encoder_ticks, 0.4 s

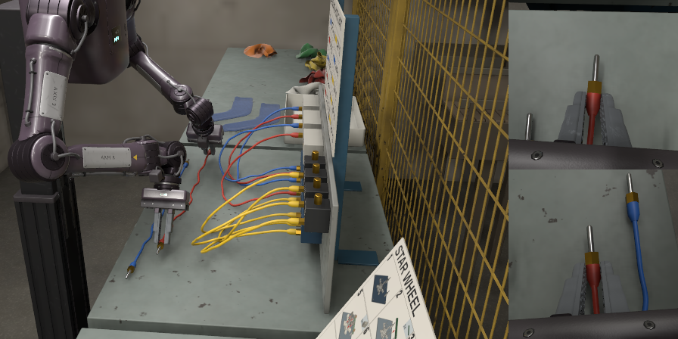R joints -3 38 -55 109 7 -104 143, 267 -227 39, -2 -54 -84, -100 5 -1, 14. L joints -14 45 -34 110 5 -91 124, 310 336 40, 6 54 -84, 99 -10 0, 14. Torso joints 924. Base. Camera 546 -1401 771, -4 91 -42, 100 6 2
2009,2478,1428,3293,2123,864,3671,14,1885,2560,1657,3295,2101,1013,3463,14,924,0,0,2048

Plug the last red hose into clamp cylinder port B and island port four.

2057,2537,1395,3427,2053,852,3612,0,1890,2614,1659,3468,2022,947,3409,0,926,0,0,2048
